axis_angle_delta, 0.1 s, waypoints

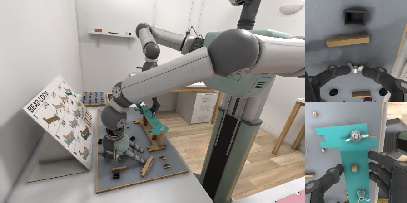R 406 -183 112, -1 0 -100, -100 8 1, 43, tips 0 -31 145, 23 30 146, 0 30 146, -23 30 146. L 616 8 21, -10 -28 -96, 94 -33 0, 19, tips 0 20 129, 23 -102 130, 0 -17 130, -23 -101 131. Camera 720 466 456, -43 -82 -37, -90 43 9

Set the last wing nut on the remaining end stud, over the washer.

right position: 0.0 0.1 -0.1; rotation: 0.07 0.54 -0.84 0.5; gripper: 3.2; thumb: 0.0 0.3 -0.1; index: 0.0 -0.1 0.0; middle: 0.0 -0.3 0.0; ring: 0.0 -0.2 0.0
left position: 0.0 0.0 -0.3; rotation: -0.92 -0.13 0.37 0.5; gripper: 2.0; thumb: 0.0 0.1 0.0; index: 0.0 -0.1 -0.1; middle: 0.0 0.0 0.0; ring: 0.0 -0.1 -0.1
